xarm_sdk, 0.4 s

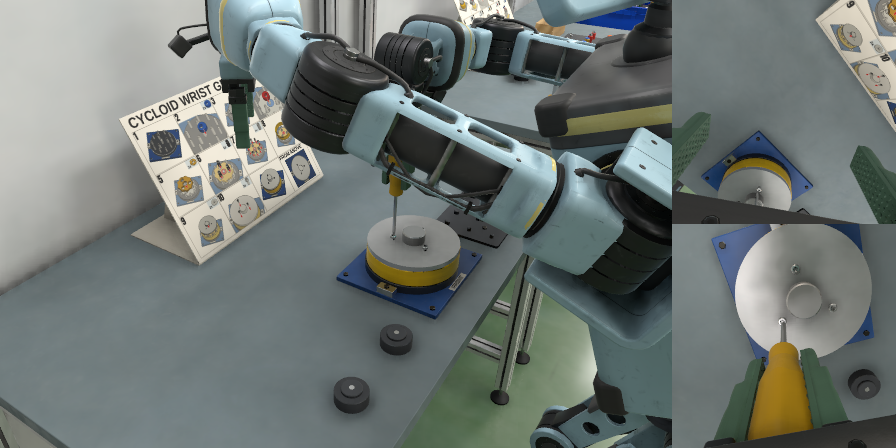R 420 40 194, 0 0 -100, -100 5 0, 27. L 618 188 302, 0 0 -100, 60 -80 0, 110. Base. Camera 12 855 688, 46 -70 -54, -84 -54 0
right.set_servo_cartesian([419.6, 40.3, 193.9, -179.9, -0.1, -92.9])
right.set_gripper_position(207)
left.set_servo_cartesian([618.3, 188.0, 302.0, 179.8, 0.1, 36.8])
left.set_gripper_position(846)
base.move(0.0, 0.0, 0.0)

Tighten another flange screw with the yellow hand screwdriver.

right.set_servo_cartesian([419.1, 38.6, 193.9, -179.9, -0.1, -48.4])
right.set_gripper_position(2)
left.set_servo_cartesian([618.3, 188.1, 301.5, 179.8, 0.1, 36.8])
base.move(-0.2, -0.1, 0.0)
